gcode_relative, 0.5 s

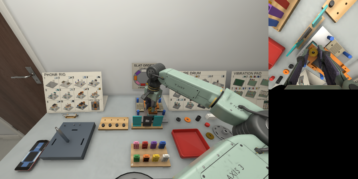R 647 -103 124, 0 0 -100, 75 66 0, 27. Base. Head 0 36. Camera 243 0 558, 81 0 -59, 0 -100 0

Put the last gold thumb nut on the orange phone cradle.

G91 G1 X-0.3 Y-0.1 Z-0.2 A-0.1 B0.0 C-63.1 S19.8
